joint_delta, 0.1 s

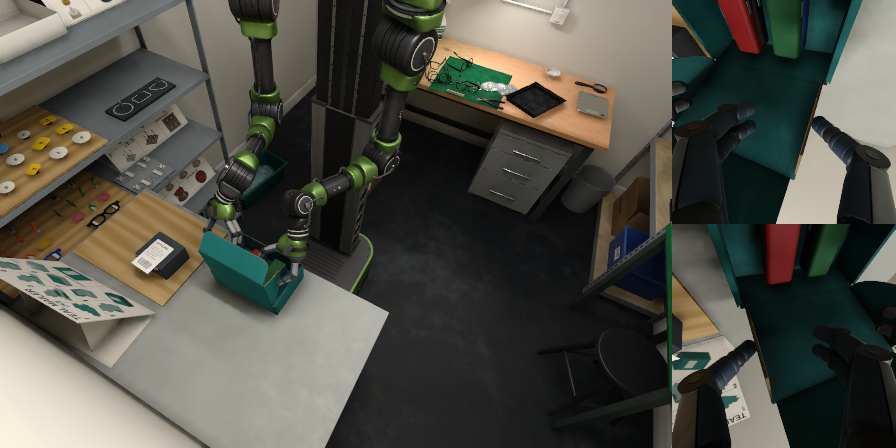R joints -21 -6 107 -33 -76 -58, 540 -90 991, 59 33 -74, -16 94 29, 61, tips 0 -39 145, 12 39 147, -12 39 147. L joints -20 -6 107 -32 -75 -59, 542 92 990, 58 -34 -74, 18 94 -30, 61, tips 0 39 145, 12 -39 147, -12 -39 146. Torso joints 787. Base. Camera 957 467 1979, -55 -24 -80, -47 88 6

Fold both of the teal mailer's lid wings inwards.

R591516481554562394499t500502500i500500500m500500500 L593515481560565392499t500498500i500500500m500499500 B500500500
